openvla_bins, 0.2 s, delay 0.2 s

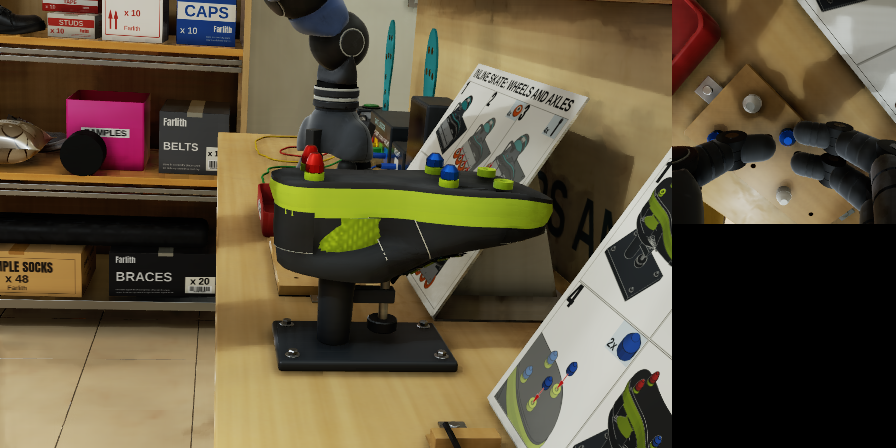R -9 20 1176, -5 97 25, 76 20 -61, 14, tips 0 -19 158, 15 17 160, -15 17 160. Base. Camera 359, 7 -96 -26

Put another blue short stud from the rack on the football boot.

128 132 128 128 128 128 23 128 128 128 128 128 128 128 128 128 128 128 128
